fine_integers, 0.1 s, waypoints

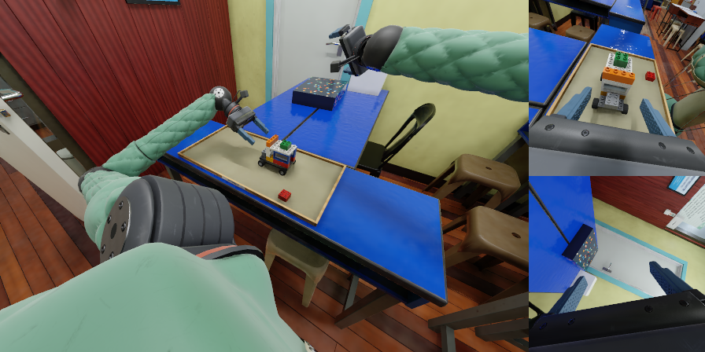R 721 507 1117, 46 87 -17, -47 40 79, 110. L 438 584 866, 31 -81 -50, -93 -36 0, 86. Camera 106 75 1218, 42 60 -68, 82 -58 0
72118,50713,111724,-1561,19817,14190,11000,43803,58403,86620,19139,-13094,10996,8600

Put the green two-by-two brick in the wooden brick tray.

66546,50617,108932,2788,22559,12742,11000,43844,58464,86612,19145,-13092,10998,8600
